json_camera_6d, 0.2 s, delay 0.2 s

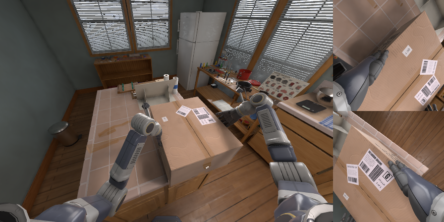R 280 54 660, -92 35 19, 31 32 90, 36, tips 56 104 74, 29 150 88, 6 161 92, -16 152 87, -37 129 77. L 25 103 608, 83 5 56, 51 -51 -70, 35, tips 55 -104 74, 25 -149 89, 2 -159 95, -21 -149 92, -42 -125 82. Base. Head 0 41. Camera 1672, 0 -75 -66
{"right": {"position": [0.280, 0.054, 0.660], "rotation": [-0.255, -0.879, 0.402, 0.311, 0.320, 0.895], "gripper": 0.036, "thumb": [0.056, 0.104, 0.074], "index": [0.029, 0.150, 0.088], "middle": [0.006, 0.161, 0.092], "ring": [-0.016, 0.152, 0.087], "little": [-0.037, 0.129, 0.077]}, "left": {"position": [0.025, 0.103, 0.608], "rotation": [-0.247, -0.861, 0.443, 0.507, -0.505, -0.698], "gripper": 0.035, "thumb": [0.055, -0.104, 0.074], "index": [0.025, -0.149, 0.089], "middle": [0.002, -0.159, 0.095], "ring": [-0.021, -0.149, 0.092], "little": [-0.042, -0.125, 0.082]}, "base": [0.000, 0.000, 0.000], "head": [0.001, 0.721]}

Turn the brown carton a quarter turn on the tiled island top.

{"right": {"position": [0.255, 0.073, 0.637], "rotation": [-0.071, -0.893, 0.444, 0.329, 0.399, 0.856], "gripper": 0.019, "thumb": [0.055, 0.103, 0.074], "index": [0.027, 0.141, 0.100], "middle": [0.003, 0.149, 0.106], "ring": [-0.019, 0.141, 0.102], "little": [-0.040, 0.121, 0.088]}, "left": {"position": [0.022, 0.084, 0.625], "rotation": [-0.071, -0.894, 0.443, 0.383, -0.435, -0.815], "gripper": 0.022, "thumb": [0.055, -0.104, 0.074], "index": [0.027, -0.142, 0.098], "middle": [0.005, -0.152, 0.104], "ring": [-0.018, -0.143, 0.097], "little": [-0.039, -0.121, 0.086]}, "base": [0.000, 0.000, 0.000], "head": [0.001, 0.720]}
